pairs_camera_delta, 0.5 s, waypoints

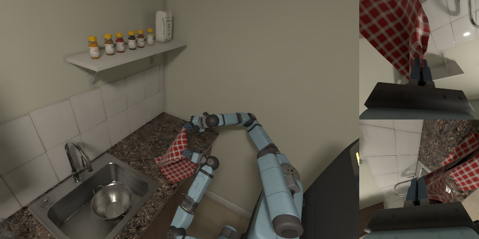R 45 40 1157, -79 18 59, 53 69 49, 3. L 34 196 1118, -81 -23 54, -51 -18 -84, 3. Camera 1921, 6 -84 -54

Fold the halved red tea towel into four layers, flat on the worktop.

R: position x=+24 y=-8 z=+21 rotation rx=-4.7 ry=+2.0 rz=+5.8 grip=-2 | L: position x=-16 y=-31 z=-22 rotation rx=-15.3 ry=+6.6 rz=+12.7 grip=-3
